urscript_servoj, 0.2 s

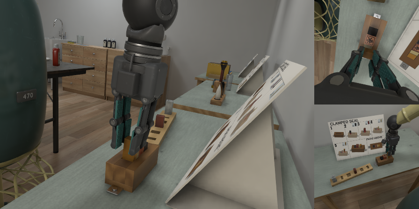R joints 151 23 33 126 -42 -51 -31, 544 -95 96, -7 1 -100, 100 -6 -7, 24. Torso joints 406. Camera 697 -461 274, -27 92 -26, 94 31 11
servoj([2.6275, 0.3931, 0.5844, 2.2038, -0.7403, -0.8855, -0.5486])
rq_move(201)
set_torso([0.406])

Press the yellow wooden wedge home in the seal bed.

servoj([2.6475, 0.3661, 0.5612, 2.2430, -0.7914, -0.8087, -0.5021])
rq_move(221)
